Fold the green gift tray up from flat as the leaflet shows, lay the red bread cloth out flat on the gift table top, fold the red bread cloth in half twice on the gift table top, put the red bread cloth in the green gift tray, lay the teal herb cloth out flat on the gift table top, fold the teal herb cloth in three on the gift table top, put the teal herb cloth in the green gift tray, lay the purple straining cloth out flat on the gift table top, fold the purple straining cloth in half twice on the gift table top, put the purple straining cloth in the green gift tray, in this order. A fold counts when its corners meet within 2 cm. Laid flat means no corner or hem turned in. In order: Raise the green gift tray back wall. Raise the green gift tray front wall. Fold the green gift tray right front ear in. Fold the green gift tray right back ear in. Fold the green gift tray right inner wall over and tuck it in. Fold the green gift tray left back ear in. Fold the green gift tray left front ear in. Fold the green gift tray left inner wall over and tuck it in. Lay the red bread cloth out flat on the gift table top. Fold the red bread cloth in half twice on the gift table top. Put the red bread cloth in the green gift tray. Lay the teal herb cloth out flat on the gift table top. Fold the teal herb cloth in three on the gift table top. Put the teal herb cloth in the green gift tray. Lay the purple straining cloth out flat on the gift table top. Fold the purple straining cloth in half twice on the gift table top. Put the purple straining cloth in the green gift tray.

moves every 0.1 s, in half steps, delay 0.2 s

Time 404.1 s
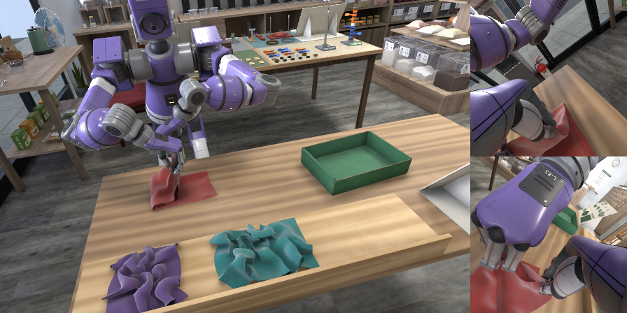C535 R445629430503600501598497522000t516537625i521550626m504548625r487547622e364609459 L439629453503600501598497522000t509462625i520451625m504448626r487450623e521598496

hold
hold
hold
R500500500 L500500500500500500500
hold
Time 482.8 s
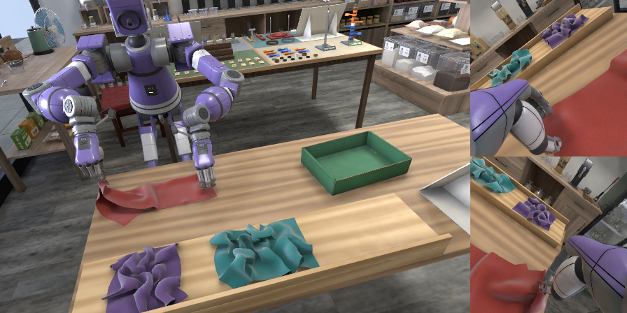C535 R388631423500600500522500403000t515541623i516555624m507545563r490544555e321589492 L462654442500600499478501597041t515480625i521424625m504423626r487425622e489605535

L502514499m500501500
L500512500
L500510500
L500506500
hold
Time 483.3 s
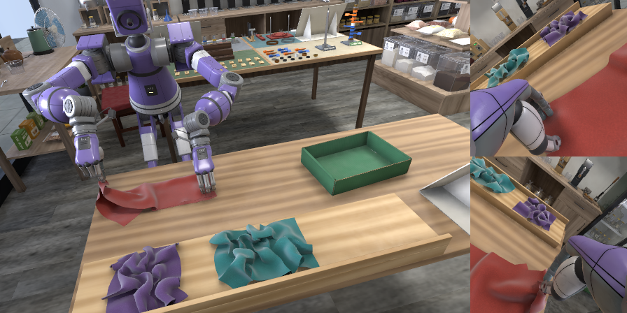C535 R388631423500600500522500403000t515541623i516555624m507545563r490544555e321589492 L462659441500600497478503597036t515478624i521428625m504427625r488427622e487607535

L500502500
Lt500500501
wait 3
Lt500498500i500503500m500502500r500502500
Lt500495499i500502500m500501500r500505500
Lt501488497i500506499m500503499
Lt501482496i500509498m500504499r500504500
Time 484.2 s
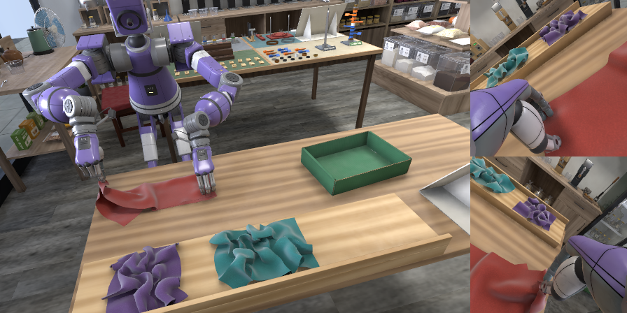C535 R388631423500600500522500403000t515541623i516555624m507545563r490544555e321589492 L461660441500600498478503597035t515478625i521428625m504428625r488428622e487608535

Lt501485496m500504499
Lt501490498i500506499m500504500r500503500
Lt500494498i500504499m500504499r500503500
Lt500496499i500503499r500503500
Lt498510504i500498502m500502501r500502500
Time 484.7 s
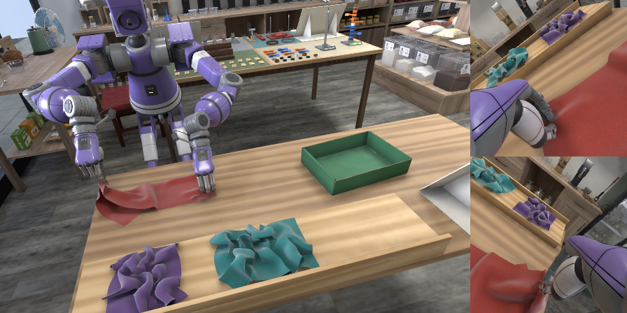C535 R388631423500600500522500403000t515541623i516555624m507545563r490544555e321589492 L462660441500600497478503597008t517459620i521439623m504433624r488434622e487608535

Li500498503m500501502
Lt499510504i500498502m500502502r500501500
Lt500499500m499500500r500504500
Lt501490497i500505498m500502499r500505500
Lt502483495i500508497m500504498
